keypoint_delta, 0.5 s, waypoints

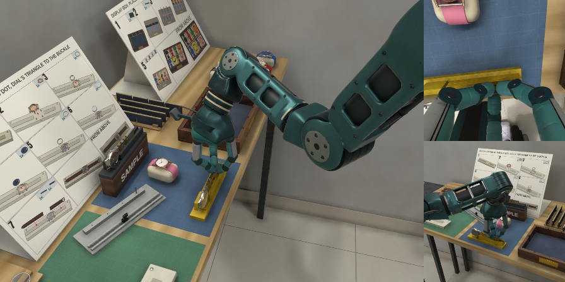R 8 617 679, 4 100 -1, 83 -3 56, 6, tips 0 -9 152, 10 6 152, -11 7 152. Base. Camera 665, 0 63 78, 100 0 0

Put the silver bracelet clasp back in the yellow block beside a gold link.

R497502492506500503496500496t500502499i498501499m505496497
